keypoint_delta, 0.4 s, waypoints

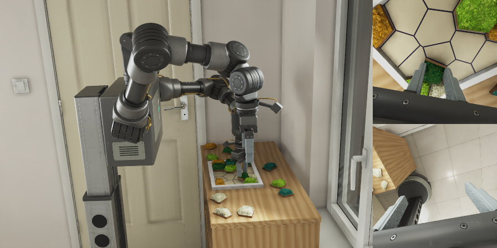R 154 462 1181, 0 100 0, -4 0 -100, 110. L 221 854 1900, 0 100 0, 70 0 72, 34. Base. Camera 895, -2 30 95, 100 5 0

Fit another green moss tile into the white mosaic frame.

L502507500493499491509500507
